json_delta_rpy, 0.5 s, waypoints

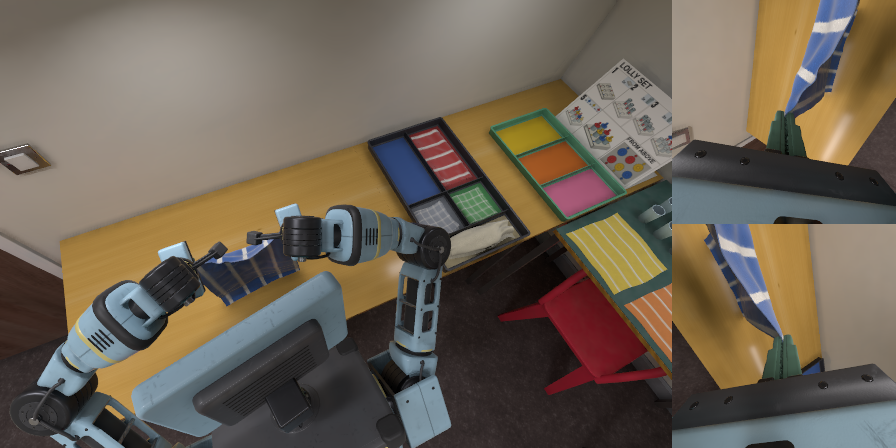R 494 -123 1201, 54 0 -84, 84 -1 54, 1. L 497 111 1199, 53 0 -85, -85 0 -53, 2. Base. Camera 119 -46 1943, 41 -22 -89, -41 -91 4

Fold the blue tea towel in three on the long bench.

{"right": {"position": {"x": 4.0, "y": -0.2, "z": -2.1}, "rotation": {"roll": 0.0, "pitch": 0.2, "yaw": 0.0}, "grip": 0.00}, "left": {"position": {"x": 3.9, "y": 0.3, "z": -2.0}, "rotation": {"roll": 0.0, "pitch": 0.2, "yaw": 0.1}, "grip": 0.00}}
